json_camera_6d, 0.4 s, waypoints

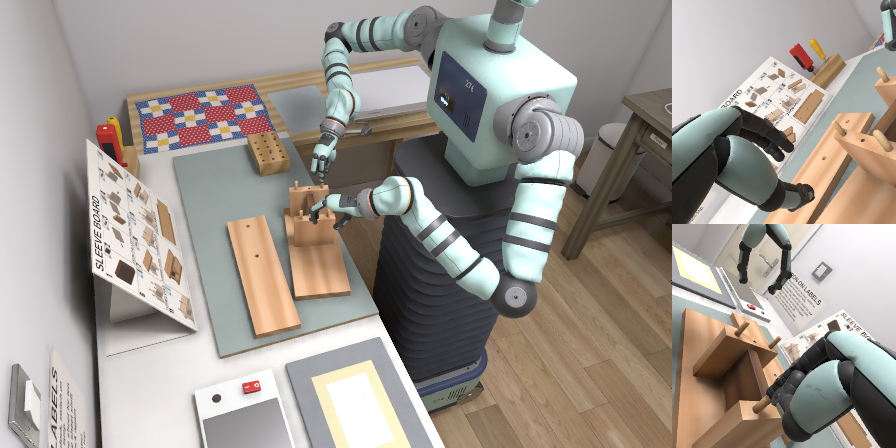R -38 -113 1331, -13 90 42, -46 32 -83, 0, tips 18 37 68, 15 37 104, 5 36 63. L -21 -6 1177, -38 55 75, 91 37 19, 36, tips 13 -15 105, 18 -64 106, 4 -64 105. Base. Camera 1867, 5 -71 -70
{"right": {"position": [-0.038, -0.113, 1.331], "rotation": [0.878, 0.301, -0.373, -0.461, 0.319, -0.828], "gripper": 0.000, "thumb": [0.018, 0.037, 0.068], "index": [0.015, 0.037, 0.104], "middle": [0.005, 0.036, 0.063]}, "left": {"position": [-0.021, -0.006, 1.177], "rotation": [0.170, -0.752, 0.636, 0.910, 0.368, 0.191], "gripper": 0.036, "thumb": [0.013, -0.015, 0.105], "index": [0.018, -0.064, 0.106], "middle": [0.004, -0.064, 0.105]}, "base": [0.000, 0.000, 0.000]}

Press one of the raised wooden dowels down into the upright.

{"right": {"position": [-0.042, -0.105, 1.338], "rotation": [0.877, 0.302, -0.374, -0.464, 0.323, -0.825], "gripper": 0.000, "thumb": [0.018, 0.037, 0.068], "index": [0.014, 0.041, 0.105], "middle": [0.005, 0.036, 0.063]}, "left": {"position": [-0.022, -0.005, 1.177], "rotation": [0.170, -0.752, 0.636, 0.910, 0.368, 0.191], "gripper": 0.037, "thumb": [0.013, -0.014, 0.105], "index": [0.018, -0.063, 0.106], "middle": [0.003, -0.064, 0.106]}, "base": [0.000, 0.000, 0.000]}
